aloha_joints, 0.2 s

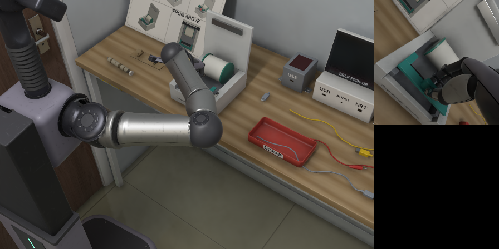R joints 120 75 66 129 -113 -72 64, 456 -211 113, -1 0 -100, 99 -12 -1, 6, tips 13 34 104, 18 52 105, 2 52 107, -8 34 55. Torso joints 727. Base. Camera -464 -795 1095, 56 38 -74, 51 -86 -5
[2.095, 1.316, 1.158, 2.251, -1.974, -1.261, 1.114, 0.07, 0.013, 0.034, 0.104, 0.018, 0.052, 0.105, 0.002, 0.052, 0.107, -0.008, 0.034, 0.055, 0.727, 0.000, 0.000, 0.000]

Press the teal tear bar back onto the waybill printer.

[2.090, 1.319, 1.152, 2.263, -2.001, -1.256, 1.122, 0.00, 0.012, 0.044, 0.101, 0.018, 0.047, 0.103, 0.003, 0.048, 0.105, -0.008, 0.034, 0.056, 0.727, 0.000, 0.000, 0.000]
